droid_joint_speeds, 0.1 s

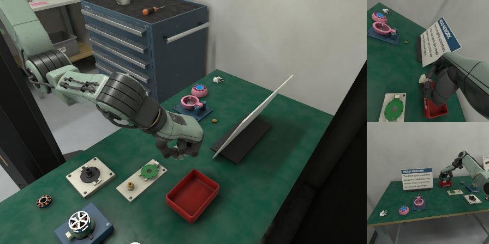R joints 35 31 78 33 -91 -57, 652 -249 94, -1 1 -100, 88 48 0, 2, tips 22 41 128, 25 69 131, 8 54 75, -13 52 68. Torso joints 663. Base. Camera 711 -661 569, -9 75 -66, 99 13 1

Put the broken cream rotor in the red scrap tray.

[0.12, 0.44, -0.83, 0.02, 0.32, -0.23, 1.00, 0.000, 0.000, 0.000, 0.000, 0.000, 0.000, 0.000, 0.000, 0.000, 0.000, 0.000, 0.000, 0.000, 0.000, 0.000, 0.00]
